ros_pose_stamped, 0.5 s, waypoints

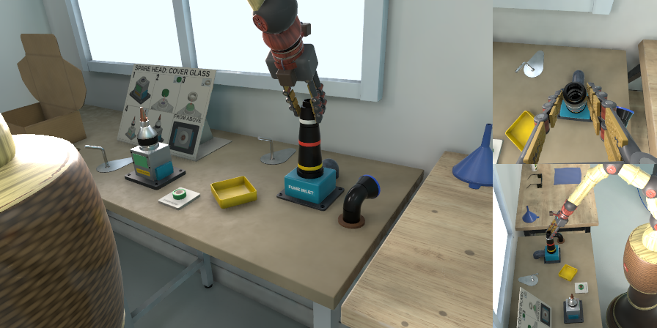R 614 -335 232, 54 -5 -84, -9 -100 0, 44. Base. Camera -232 -583 515, 81 40 -43, 41 -91 -8
pose: {position: {x: 0.6142, y: -0.3349, z: 0.2324}, orientation: {x: 0.958, y: -0.044, z: 0.282, w: 0.013}}
gripper: {position: 0.0442}
base: {forward: 0.0000, left: 0.0000, turn_left: 0.000}

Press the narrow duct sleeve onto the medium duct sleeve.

pose: {position: {x: 0.6130, y: -0.3328, z: 0.2162}, orientation: {x: 0.959, y: -0.045, z: 0.279, w: 0.012}}
gripper: {position: 0.0280}
base: {forward: 0.0000, left: -0.0002, turn_left: 0.000}
